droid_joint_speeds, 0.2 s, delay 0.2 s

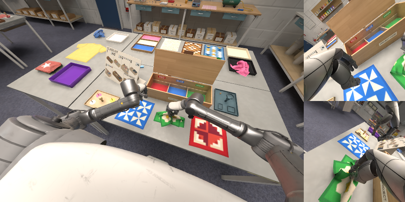R joints 44 33 -69 106 64 -52 -21, 504 14 68, 0 0 -100, -3 100 0, 0, tips 18 45 134, 27 56 136, 4 54 135, -11 51 131. L joints 13 41 -36 130 12 -87 55, 521 239 163, 0 0 -100, -100 -3 0, 30, tips 15 -28 134, 25 -74 135, 7 -74 135, -11 -74 131. Torso joints 854. Base. Head 20 54. Camera 123 26 743, 54 20 -82, 34 -94 0

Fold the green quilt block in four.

[-0.07, -0.04, -0.04, -0.08, -0.05, 0.07, -0.06, 1.00, 0.000, 0.000, 0.000, 0.000, 0.000, 0.000, 0.000, 0.000, 0.000, 0.000, 0.000, 0.000, 0.00, 0.00, 0.00, 0.00, 0.00, 0.00, 0.00, 0.71, 0.000, 0.000, 0.000, 0.000, 0.000, 0.000, 0.000, 0.000, 0.000, 0.000, 0.000, 0.000, 0.000, 0.000, 0.000, 0.00, 0.00, 0.00]
